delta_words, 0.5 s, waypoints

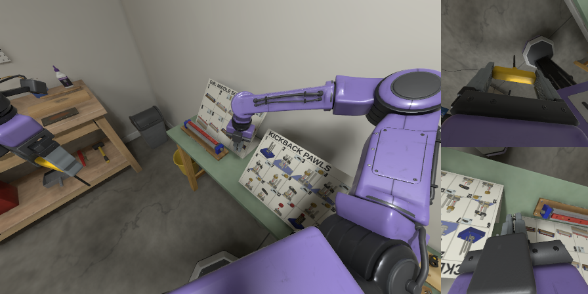R 74 486 408, 0 100 0, -92 0 38, 8. L -360 277 187, 0 100 0, 97 0 -26, 83. Base. Camera 688, 0 76 65, 100 0 0

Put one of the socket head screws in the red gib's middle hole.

R up 1 near 1 tipaway 0 close 8 L up 1 near 2 tipaway 0 close 10 B616512617
